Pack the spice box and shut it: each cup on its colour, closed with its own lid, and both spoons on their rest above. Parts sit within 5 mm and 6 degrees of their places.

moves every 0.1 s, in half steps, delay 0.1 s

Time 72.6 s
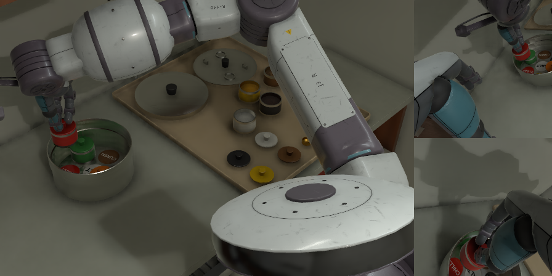C542 R418724509500600500507500600006t521546653i530572654m506571654e528651505 L395699450500600499525500403119t521514652i530370654m506370654e403713336

hold
hold
hold
hold
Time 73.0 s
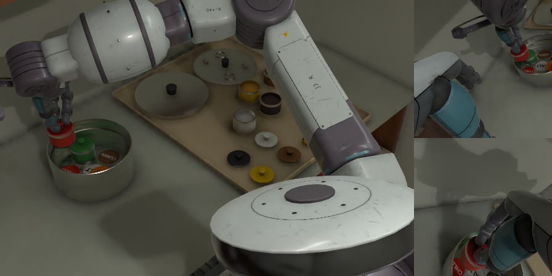C542 R417724509500600500509500600006t521546653i530572654m506571654e526652505 L395699450500600500525500403119t521514652i530370654m506370654e403714336

hold
R500504498
R500510498
R502520496
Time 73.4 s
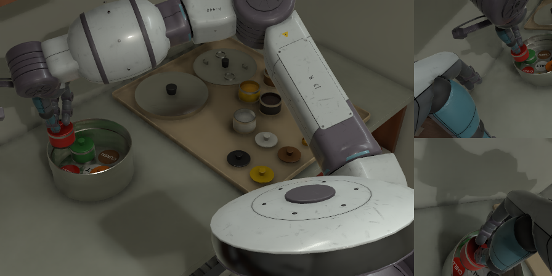C542 R417724509499600500509500600006t521546653i530572654m506571654e526652505 L395699450500600500525500403119t521514652i530370654m506370654e403714336

R502528496
R502534498
R502536500
R502536500
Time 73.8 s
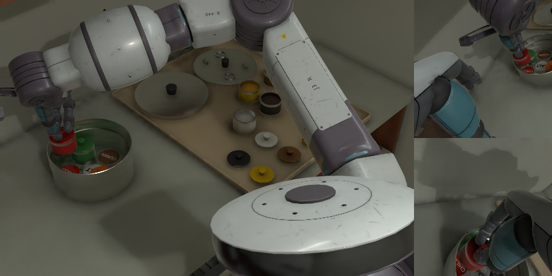C542 R417730508499600500508500600006t521546653i530572654m506571654e526654505 L395699450500600500525500403119t521514652i530370654m506370654e403714336

R500532500e495520508
R498524500
R500516500e497524510
R500508500
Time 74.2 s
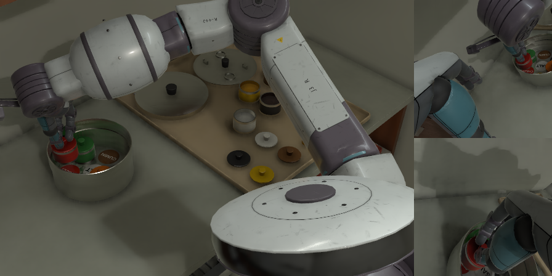C542 R417736508500600500509500600006t521546653i530572654m506571654e525657507 L395699450500600500525500403119t521514652i530370654m506370654e403713336

hold
hold
hold
R502504498
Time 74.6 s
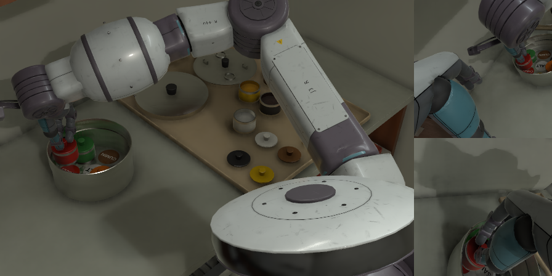C542 R417737508499600500508500600006t521546653i530572654m506571654e525659507 L395699450500600500525500403119t521514652i530370654m506370654e403714336

R502510498
R502518498
R502522500
R500524500
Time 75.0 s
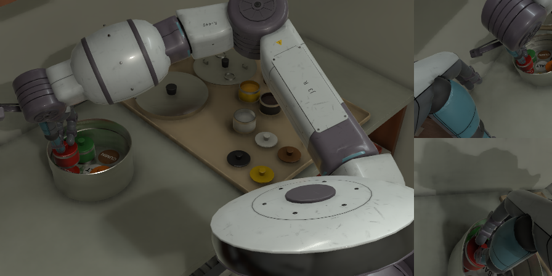C542 R417739508500600500509500600006t521546653i530572654m506571654e525660508 L395699450500600500525500403119t521514652i530370654m506370654e403714336

R500522500
R498520498
R498520498
R498518500e495520506
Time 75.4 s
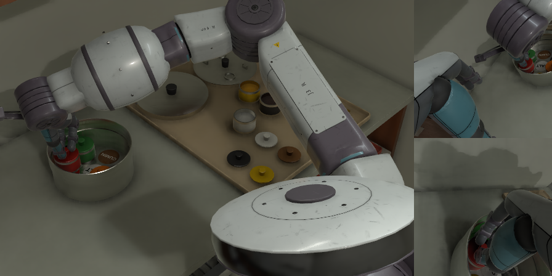C542 R417744508500600500509500600006t521546653i530572654m506571654e524661508 L395699450500600500525500403119t521514652i530370654m506370654e403714336

R498516500e497528510
R498514500e499530510
R498510500t499509497i499494498m501495498
R500508500e499518506
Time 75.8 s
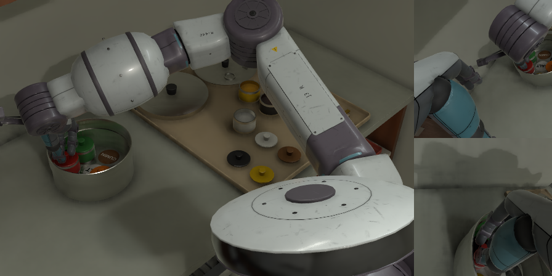C542 R417747508499600500509500600006t521546653i530572654m506571654e523666509 L395699450500600500525500403119t521514652i530370654m506370654e403713336

R498502500
hold
R500502498
hold
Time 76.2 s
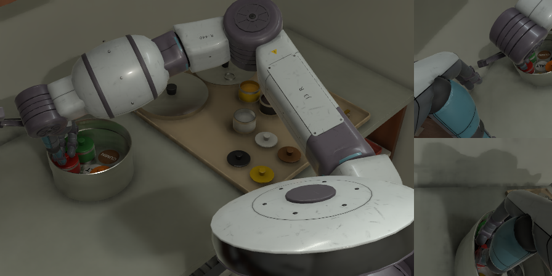C542 R417748508500600500509500600006t521545653i529571654m506572654e523668510 L395699450500600500525500403119t521514652i530370654m506370654e403714336

R500500500
hold
Rt500505499i500497499m500498499
Rt499500500i500499500m500499500
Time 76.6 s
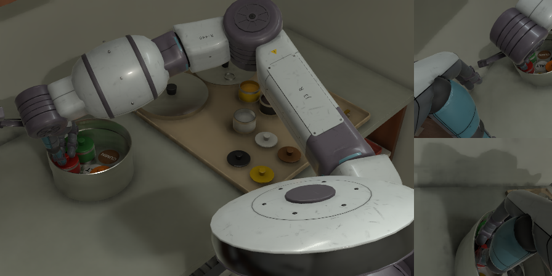C542 R417748508499600500509500600006t521545653i529571654m506572654e523668510 L395699450500600500525500403119t521514652i530370654m506370654e403714336

Rt500499500i500501500m500501500
hold
Rt500499500i500502500m500501500
Rm500501500
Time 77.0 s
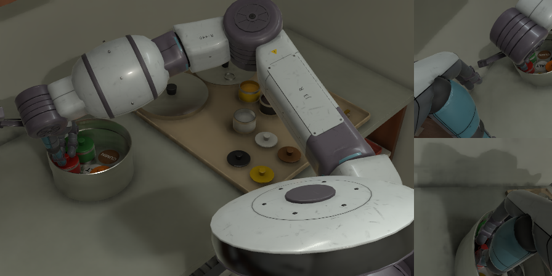C542 R417748508499600500509500600009t521543653i530573654m506573654e523668510 L395699450500600500525500403119t521514652i530370654m506370654e403714336

Rt500496500i500504500m500504500
Ri500504500m500505500
hold
Rt500498500
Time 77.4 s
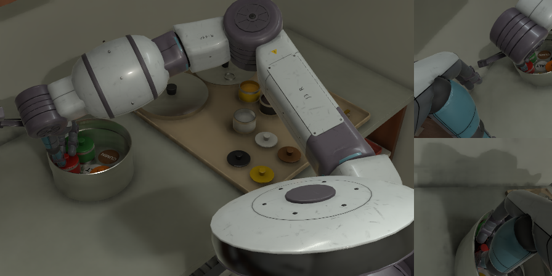C542 R417748508499600500509500600017t521540653i530577654m506577654e523668510 L395699450500600500525500403119t521514652i530370654m506370654e403714336

R500498500
hold
R500496500
R502494502
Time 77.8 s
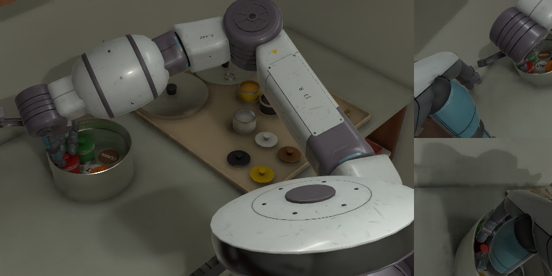C542 R417748508499600500509500600019t521539653i530577654m506578655e523668510 L395699450500600500525500403119t521514652i530370654m506370654e403714336

R502492502i500501501
R500492500t500499501
R498490498t500499500
R498488498
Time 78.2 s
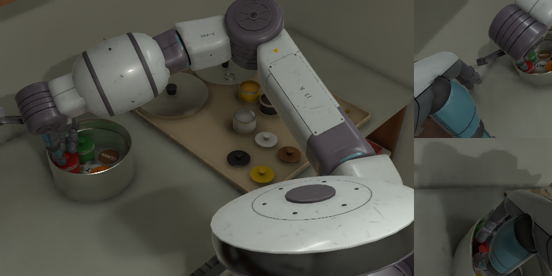C542 R417746508499600500509500600020t521538653i530579655m506578655e524667510 L395699450500600500525500403119t521514652i530370654m506370654e403714336

R500484500
R502482500
R502484500
hold
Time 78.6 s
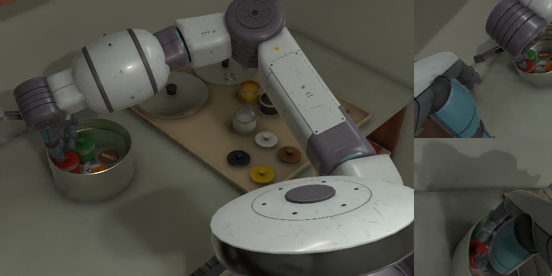C542 R417743508499600500508500600020t521538653i530579655m506578655e524666510 L395699450500600500525500403119t521514652i530370654m506370654e403714336

R500498500
hold
hold
R500492500t501497500i500503500m500503500
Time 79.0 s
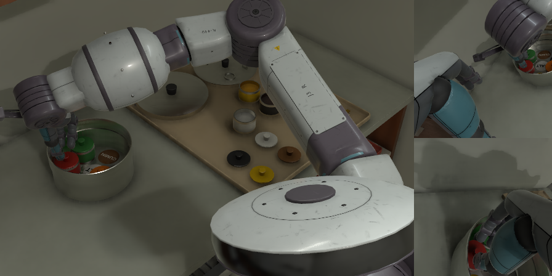C542 R417742508499600500508500600020t521538653i530579655m506578655e524665510 L395699450500600500525500403119t521514652i530370654m506370654e403714336

R500482500
R500468500
R502458500
R510444501
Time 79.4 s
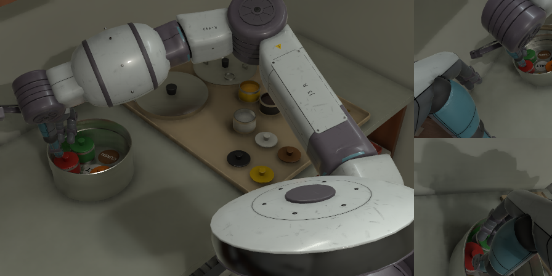C542 R417738508499600500509500600026t522535653i530581655m506581655e525664509 L395699450500600500525500403119t521514652i530370654m506370654e403714336

R520440502500498500500e526478503
R534456502500488498500
R546478501500478498500
R564498499500470500500
